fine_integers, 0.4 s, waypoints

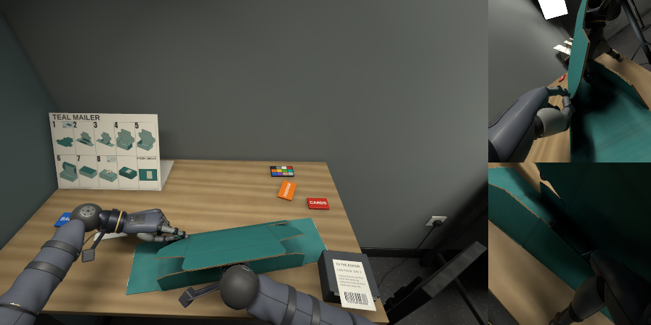R 397 45 878, -1 -7 -100, 96 27 -3, 96, tips 15 -13 123, 21 106 124, 4 107 125, -13 107 122, -28 104 102. L 491 239 914, 8 -41 -91, -18 89 -42, 0, tips 32 -78 94, 29 -111 121, 5 -40 64, -10 -38 59, -22 -37 54. Base. Camera 132 1 1522, 77 2 -64, 3 -100 0
39671,4506,87838,18752,24814,-988,9600,1495,-1262,12277,2086,10584,12416,400,10658,12512,-1288,10709,12164,-2826,10440,10221,49133,23862,91433,-3052,30126,-6613,0,3244,-7813,9439,2915,-11061,12092,537,-4043,6387,-971,-3787,5857,-2191,-3746,5429,0,0,0

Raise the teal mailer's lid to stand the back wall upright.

39614,4364,86694,18849,25088,-1623,9600,1502,-1259,12278,2096,10623,12398,595,11069,12593,-1297,10648,12175,-2797,10416,10212,51362,24311,92289,-2988,30152,-6594,0,3243,-7807,9435,3071,-10832,12211,537,-4044,6377,-980,-3794,5848,-2172,-3748,5417,-8,2,1
